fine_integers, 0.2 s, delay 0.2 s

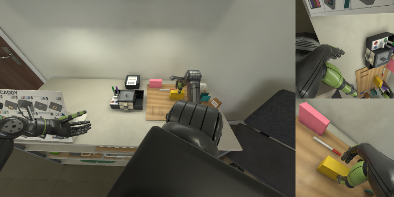R 176 -675 99, 1 0 -100, 50 -86 1, 41, tips 15 19 124, 23 75 125, 6 75 126, -10 41 64, -22 40 57. L 464 -145 183, -43 -88 -20, -28 -8 96, 96, tips 15 12 123, 21 -106 124, 4 -106 125, -13 -107 122, -28 -104 102. Base. Head -58 47. Camera 64 -71 621, 36 -58 -73, -85 -53 0
17628,-67467,9866,30270,8152,168,4060,1489,1895,12447,2349,7453,12536,642,7458,12555,-985,4114,6392,-2170,3966,5746,46391,-14452,18251,16711,-5860,-1744,9600,1504,1202,12307,2111,-10570,12422,401,-10624,12529,-1255,-10689,12155,-2815,-10439,10221,0,0,0,-10121,8210

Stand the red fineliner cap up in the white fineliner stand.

17583,-67530,11221,30288,8140,178,4089,1497,1904,12448,2348,7436,12534,643,7447,12557,-985,4018,6577,-2084,3860,6005,46383,-14420,18256,16708,-5859,-1743,9600,1501,1196,12309,2111,-10564,12424,401,-10618,12530,-1256,-10692,12154,-2815,-10436,10223,9,1,3,-10117,8210
